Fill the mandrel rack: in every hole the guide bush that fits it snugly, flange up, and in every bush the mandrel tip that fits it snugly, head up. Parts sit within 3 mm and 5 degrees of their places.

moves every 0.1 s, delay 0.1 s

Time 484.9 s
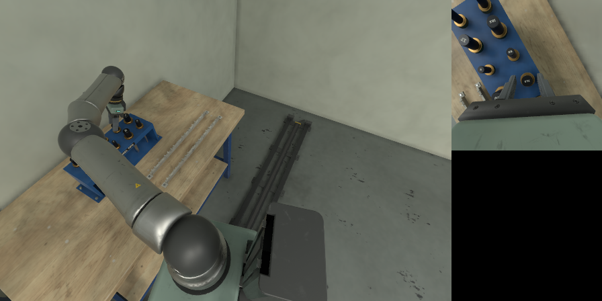C553 R375665405468592476441500581058e410600331

R517471491
R524472487
R528472485
R525476486e495484485
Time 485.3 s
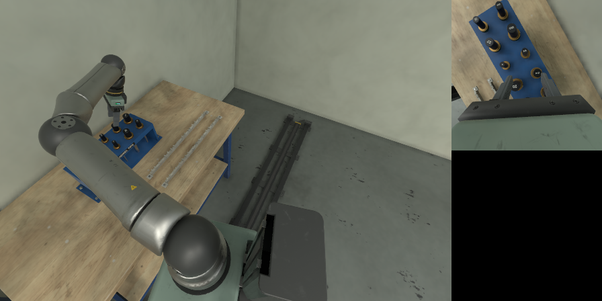C553 R383652401467592476441500581060e408590326

R518483490e497490490
R510492494
R504497498
hold
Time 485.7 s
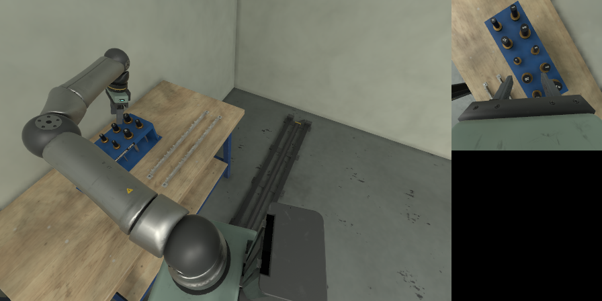C553 R390645397467592476441500581060e406585321

hold
hold
hold
hold
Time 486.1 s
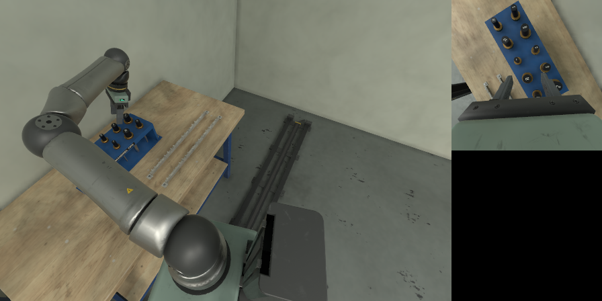C553 R390645397468592476441500581060e407585321

hold
hold
hold
hold
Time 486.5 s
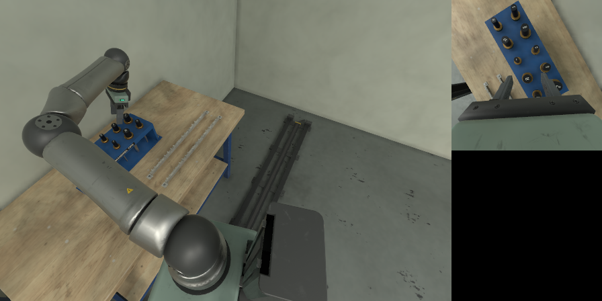C553 R390645397468592476441500581060e407585321

done
